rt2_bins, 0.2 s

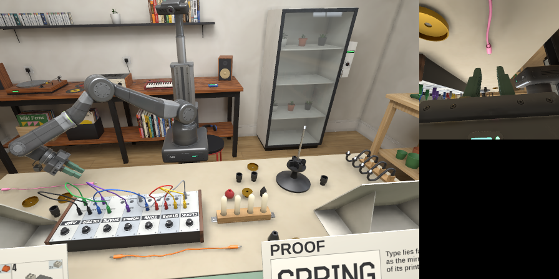R 364 -458 72, -5 71 -70, -100 -7 0, 26. Base. Camera 1167 92 668, -87 4 -49, 5 100 -2

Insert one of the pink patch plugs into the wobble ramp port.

0 127 133 119 127 128 128 194 128 128 128
